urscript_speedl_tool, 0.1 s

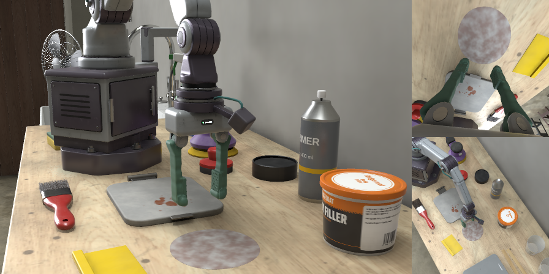R -9 228 657, 0 100 -1, -88 0 -47, 46. Camera 299, 0 22 98, 100 0 0

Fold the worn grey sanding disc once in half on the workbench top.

speedl(in_tool([0.005, 0.000, 0.008, 0.00, 0.00, 0.00]), a=5)
rq_move(138)
